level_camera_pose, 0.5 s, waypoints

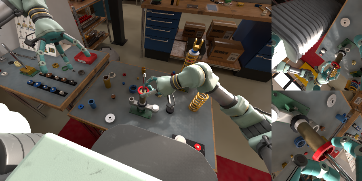R 60 444 344, -64 73 24, -69 -69 23, 56, tips 0 29 103, 33 20 147, -34 20 147. L -252 261 341, 41 74 -54, -45 68 59, 142, tips 0 82 147, 71 -41 147, -71 -41 147. Base. Head 19 51. Camera 1366, 0 78 63, 100 0 0
R515611336436573524431431523056t500500500i500500500m500500500 L437565335541574446455568559142t500500500i500500500m500500500 B500500500 E500500

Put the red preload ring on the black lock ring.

R515622336436573524431431523040t500501500i485498496m515497497 E499500
